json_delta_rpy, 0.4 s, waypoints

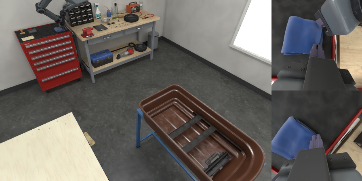R 566 -55 995, 41 10 -91, 45 -89 10, 2. L 475 -10 995, 59 -32 -74, -42 -91 5, 4. Base. Camera -1779 1496 2049, 40 -62 -68, -84 -55 0

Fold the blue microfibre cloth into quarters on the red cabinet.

{"right": {"position": {"x": 3.1, "y": 3.0, "z": 12.6}, "grip": 0.01}, "left": {"position": {"x": 2.1, "y": 1.4, "z": 12.3}, "rotation": {"roll": 0.1, "pitch": 0.0, "yaw": 0.0}, "grip": 0.00}}
